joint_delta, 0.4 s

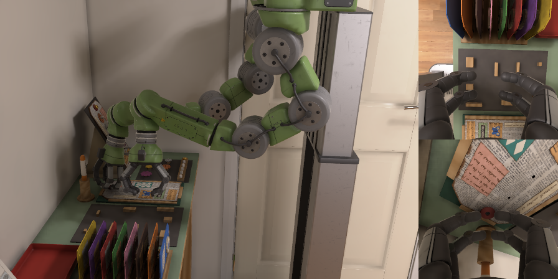R joints -16 9 34 52 35 -94 -86, 596 -17 17, 23 19 -95, -64 77 0, 19, tips 18 -18 130, 18 17 131, -18 11 128, -18 -11 129. L joints -15 -33 76 63 106 142 -47, 425 186 104, 0 31 -95, 100 0 0, 37, tips 18 27 130, 18 -26 131, -18 -26 131, -18 26 131. Torso joints 732. Base. Camera 214 1317 727, 3 -93 -37, -100 -4 2

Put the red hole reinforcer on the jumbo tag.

R500501494499495511494485t500503498i500496497m500500500r500500499 L500501500499500500500499t500499500i500500500m500499500r500501500 B500500500
